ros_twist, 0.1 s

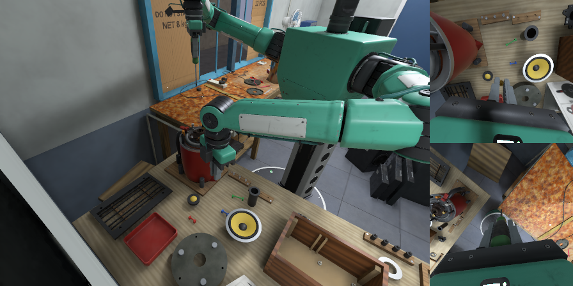R 499 -296 401, 0 0 -100, -26 -97 0, 29. L 629 158 166, -1 0 -100, -10 100 0, 9. Base. Camera 837 516 602, -39 -69 -61, -88 46 4

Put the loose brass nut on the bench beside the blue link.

right_twist: {linear: {x: 0.000, y: 0.000, z: 0.000}, angular: {x: 0.00, y: 0.00, z: 0.00}}
right_gripper: {position: 0.000}
left_twist: {linear: {x: 0.006, y: -0.006, z: -0.217}, angular: {x: 0.01, y: 0.04, z: -1.04}}
left_gripper: {position: 0.000}
cmd_vel: {linear: {x: 0.000, y: 0.000}, angular: {z: 0.00}}
